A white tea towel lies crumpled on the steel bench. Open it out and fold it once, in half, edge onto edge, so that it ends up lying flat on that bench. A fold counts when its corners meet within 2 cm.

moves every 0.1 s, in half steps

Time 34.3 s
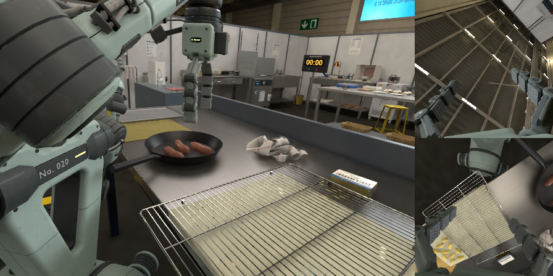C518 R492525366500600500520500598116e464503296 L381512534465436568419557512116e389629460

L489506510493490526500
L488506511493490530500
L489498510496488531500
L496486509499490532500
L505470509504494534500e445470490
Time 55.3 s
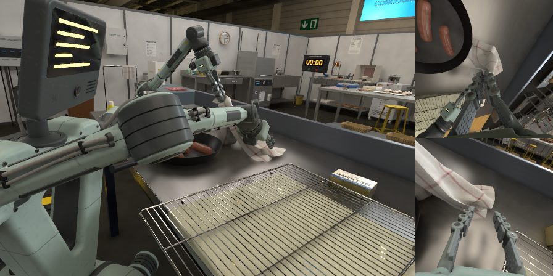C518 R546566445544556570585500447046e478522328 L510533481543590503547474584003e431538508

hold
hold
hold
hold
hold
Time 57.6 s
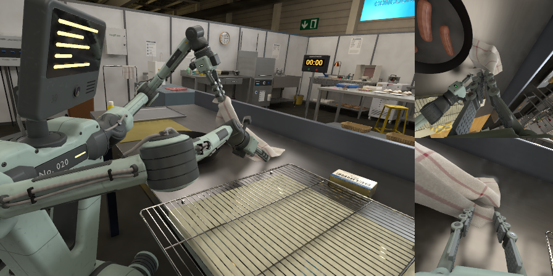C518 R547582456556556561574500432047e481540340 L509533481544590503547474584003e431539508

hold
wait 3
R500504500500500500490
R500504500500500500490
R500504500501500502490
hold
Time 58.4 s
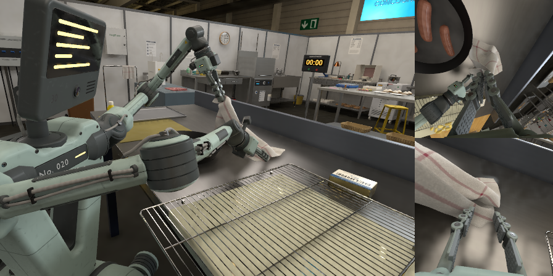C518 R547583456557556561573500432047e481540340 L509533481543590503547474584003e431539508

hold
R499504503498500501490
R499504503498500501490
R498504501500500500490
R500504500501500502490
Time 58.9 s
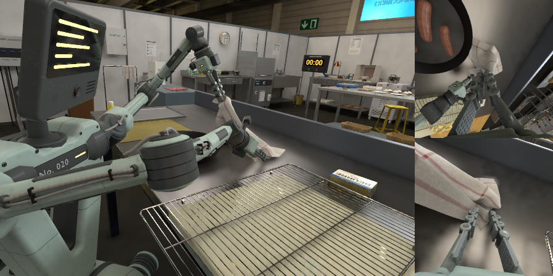C518 R547582457557555561573500432023e481540340 L509533481543590503547474584003e431539508

R500504500499500503490
R498504501498500501491
R498504501500500500493
R498504501500500500495
hold
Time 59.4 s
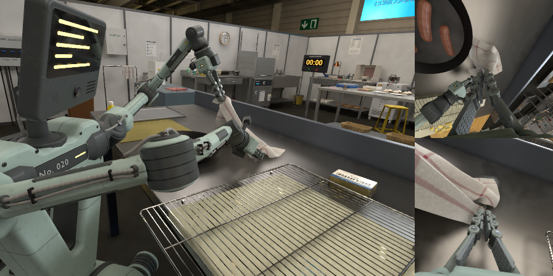C518 R547583457557555561573500432003e481540340 L509533481543590503547474584003e431539508

hold
hold
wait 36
R504486494502500499500 L515484508507506496500e484468495
R510466484503502496500 L531468516512512494500e467434488
R516442474506504495500 L545452522520520492500e466412477
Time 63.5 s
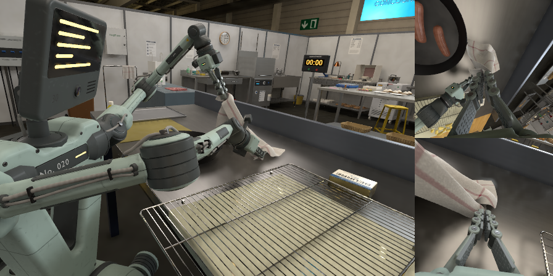C518 R548579455558554561573500431003e481538339 L513530483545589506550469581003e427531507

R517428471509504491500 L559444528526526489500e484420472
R520424469509504491500 L572448531527528486500
R525424469509506491500 L580456533527528486500
R529424469509506491500 L583466534526528489500
R533424472509506491500 L585476535524526490500
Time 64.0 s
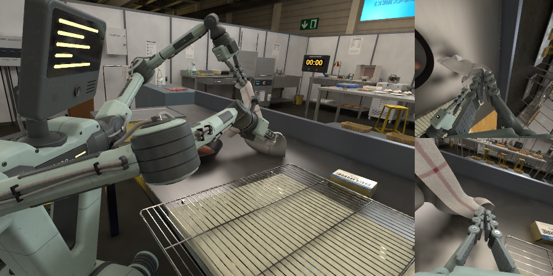C518 R554558446565544562569500428003e481530330 L533517492555582514564447556003e430514499

R539426475511508490500 L589488533524526490500
R544430477508510489500 L590496535524526490500
R549428477508510489500e492478506 L590498535524524490500
R550430479508510489500 L589496533524524490500
R551434481508510489500 L589496533522524491500
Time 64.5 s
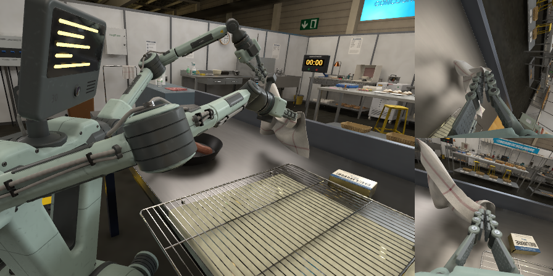C518 R567538440574532559562500422003e479525330 L557515501564575516571434526003e442508493

R548438484509510491500 L585498530522524491500
R537454488507508492500 L567500526519518493500
R525468492504506494500 L546498519512512494500
R513482495 L524496508506508495500
hold
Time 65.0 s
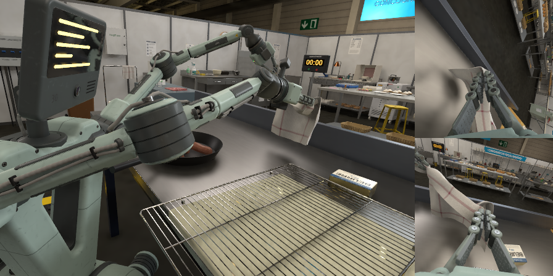C518 R576527437579525556558500418003e478525335 L573515507569570516570429506003e453507488

hold
R499500498502500499500
hold
hold
hold
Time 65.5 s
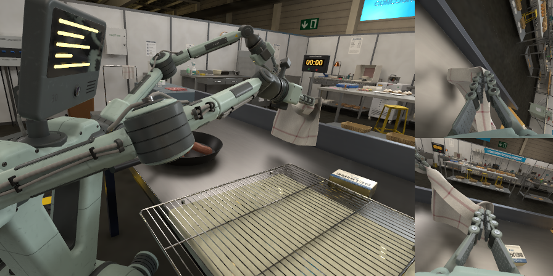C518 R576527437579524556558500418003e478525334 L573515507570569516570428506003e453508488

hold
hold
hold
hold
hold
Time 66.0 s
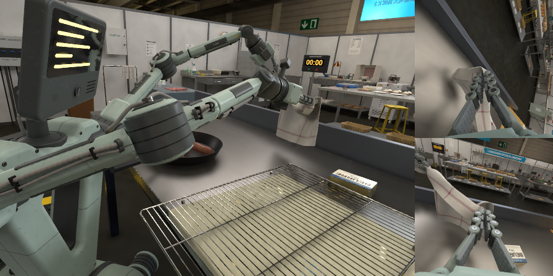C518 R576527437579524556558500418003e478525334 L573515507570569516570428506003e453508488

hold
hold
hold
hold
hold
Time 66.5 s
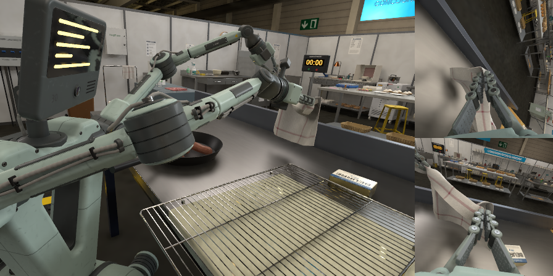C518 R576527437579524556558500418003e478525334 L573515507570569516570428506003e453508488

hold
hold
hold
hold
hold
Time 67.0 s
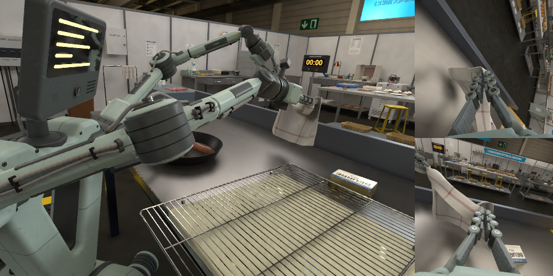C518 R576527437579524556558500418003e478525334 L573515507570569516570428506003e453508488

hold
hold
hold
hold
hold
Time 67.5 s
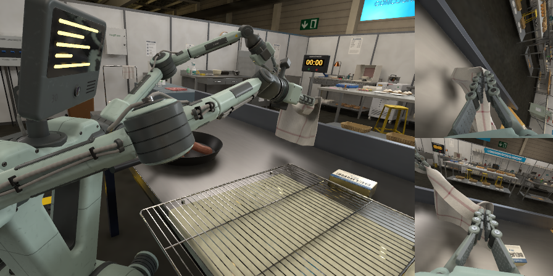C518 R576527437579524556558500418003e478525334 L573515507570569516570428506003e453508488

hold
hold
hold
hold
hold
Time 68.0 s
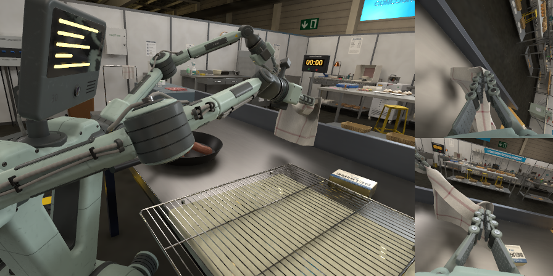C518 R576527437579524556558500418003e478525334 L573515507570569516570428506003e453508488

hold
hold
hold
hold
hold
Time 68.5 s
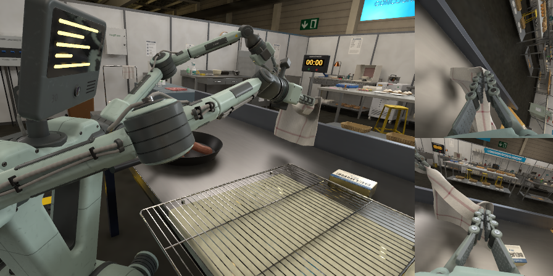C518 R576527437579524556558500418003e478525334 L573515507570569516570428506003e453508488

hold
hold
hold
hold
hold
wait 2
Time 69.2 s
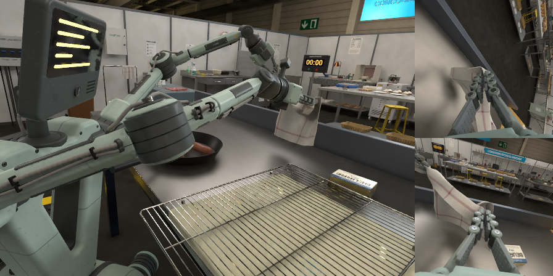C518 R576527437579524556558500418003e478525334 L573515507570569516570428506003e453508488

hold
hold
hold
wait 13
R498502501 L498502501
R491510505 L484514504501498502500
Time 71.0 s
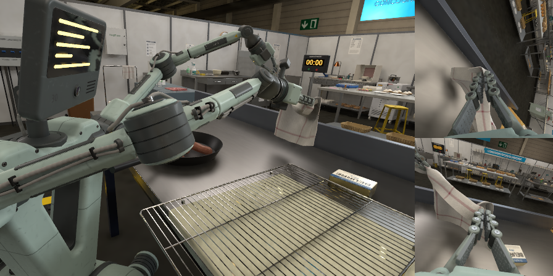C518 R575527437579524556558500418003e478525334 L572516507570569516570428506003e453508489

R482522509498498501500 L466530508500496504500
R472536515497494504500 L446546512498494505500e458538544
R463546516496494506500 L430558513497492508500
R457554513493496508500 L421560509496492509500
R454560508489496513500 L418558502495490512500
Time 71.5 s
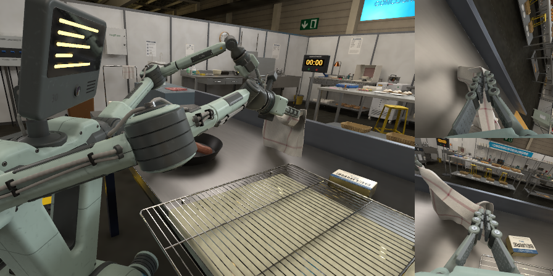C518 R566539440576531558561500421003e480526330 L555529510565574519573433512003e440519500

R455560505489498517500 L420560498495488516500
R460560500489500517500e497494495 L426564495494488519500
R462560497489502514500 L430566495492488520500
R463558494489502514500 L434568494490488523500
R465560493489502514500 L436568490488486524500e485532510
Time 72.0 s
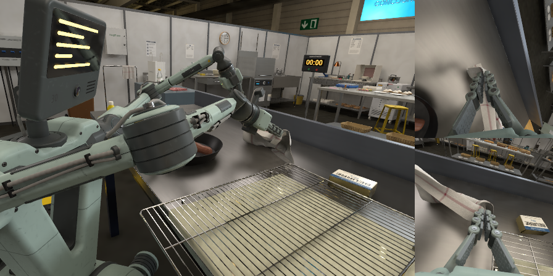C518 R556554440571546554560500420003e480526328 L537545508552583520580445523003e434539508

R468558494491504514500 L437568492490486523500e467502506
R468550494490504512500 L440562493490488523500
R470546495490504512500 L447556493490490523500
R475544495493504513500 L453552492490490521500
R477544494493504513500 L455552492489490519500
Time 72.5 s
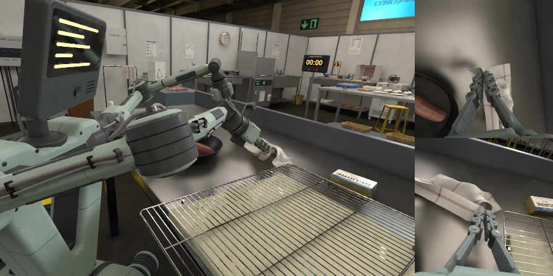C518 R547570438566559546557501418003e480527329 L521563505531594516586465538003e424537508

R474542493492504511500 L456550489488492520500
R477542494492504511500 L459548490489492522500
R482534496494502510500 L464542491491492518500
R487524496495502507500 L472534494493494513500
R492512497 L485516497
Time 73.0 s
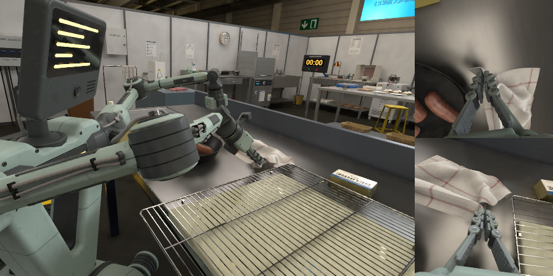C518 R541579437562567541555500416003e481529330 L511575502516598509587482546003e420534508

hold
L500500500499500503500
R500500500
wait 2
L500500500500500500525
hold
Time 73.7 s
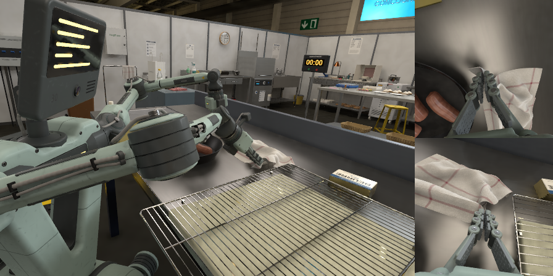C518 R541579437562567541555500416003e481529330 L511575502515599508587483546003e420534508

hold
hold
hold
hold
hold
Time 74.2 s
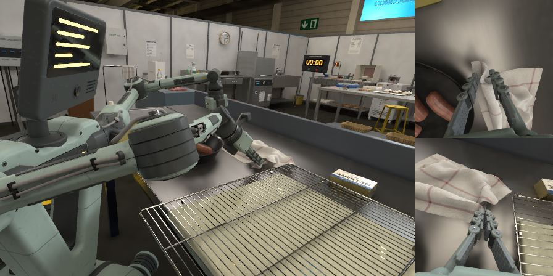C518 R541579437562567541555500416003e481529330 L511575502515599508587483546028e420534508

hold
hold
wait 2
L500480500504510498503
L502456499507524496500
L512432494511540495500e515496499
